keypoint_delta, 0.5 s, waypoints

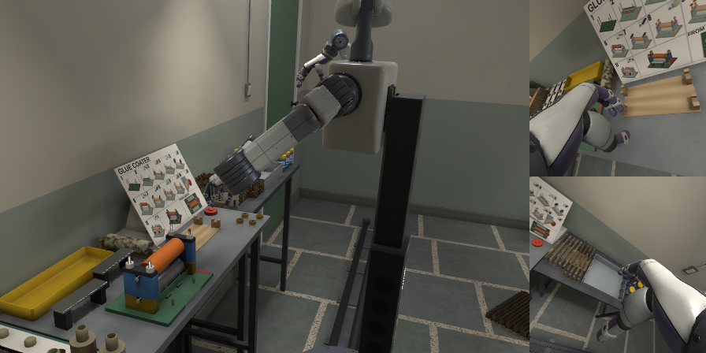R 208 185 1913, 0 100 0, -91 0 40, 96, tips 15 -12 123, 21 106 124, 4 106 125, -13 107 122, -28 104 102. L -134 540 1393, -2 100 0, 99 2 14, 33, tips 15 -23 124, 24 -71 125, 6 -71 125, -10 -40 66, -21 -39 60. Base. Camera 701, 1 30 95, 100 -4 0

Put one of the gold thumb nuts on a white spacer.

R501500500499500500499500500 L556556680500500515502500480t499500500i501500500r500500500l500500500 B500500500
